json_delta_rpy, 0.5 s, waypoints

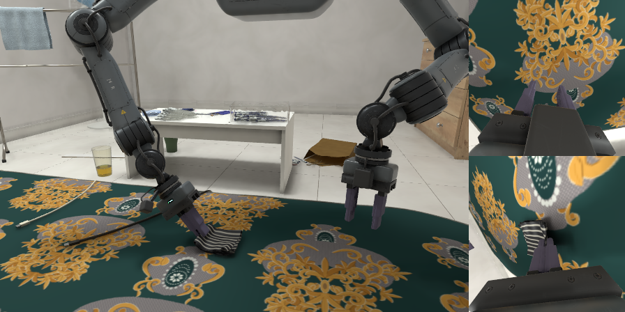R 317 -119 174, 3 62 -78, -3 -78 -62, 4. L 315 247 258, 8 -4 -100, -41 -91 0, 44. Base. Camera 977 156 584, -92 -26 -29, -27 96 -1

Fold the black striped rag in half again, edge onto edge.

{"right": {"position": {"x": -0.2, "y": -10.4, "z": -3.9}, "rotation": {"roll": -0.5, "pitch": -0.2, "yaw": 0.1}, "grip": 0.06}, "left": {"position": {"x": 0.6, "y": 0.6, "z": 0.3}}}
